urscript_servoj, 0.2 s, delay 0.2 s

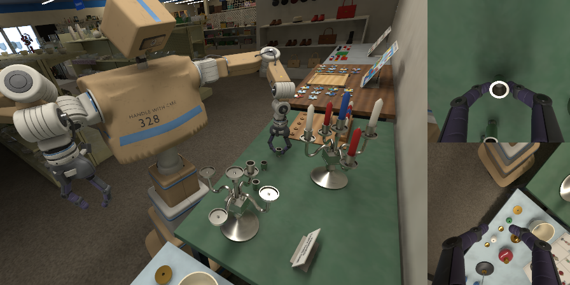R joints 146 51 -122 133 -77 31 114, 288 -325 262, 0 0 -100, 62 78 0, 36, tips 0 -27 146, 0 26 146. L joints 98 69 -124 109 -63 -6 -37, 302 447 25, 0 0 -100, 96 28 0, 23, tips 0 21 145, 0 -19 145. Torso joints 479. Base. Camera 799 -281 637, -70 49 -53, 63 77 -12
servoj([2.5481, 0.8970, -2.1357, 2.3208, -1.3517, 0.5480, 1.9946]) # right
rq_move(182) # right
set_thumb([0.000, -0.027, 0.146]) # right
set_index([0.000, 0.026, 0.146]) # right
servoj([1.7153, 1.2101, -2.1603, 1.8955, -1.0999, -0.1109, -0.6376]) # left
rq_move(208) # left
set_thumb([0.000, 0.021, 0.145]) # left
set_index([0.000, -0.019, 0.145]) # left
set_torso([0.479])
set_base([0.000, 0.000, 0.0000])

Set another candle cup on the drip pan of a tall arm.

set_index([0.000, 0.027, 0.146]) # right
servoj([1.7578, 1.2309, -2.1428, 1.9260, -1.1550, -0.0952, -0.6242]) # left
rq_move(238) # left
set_thumb([0.000, 0.005, 0.139]) # left
set_index([0.000, 0.003, 0.136]) # left
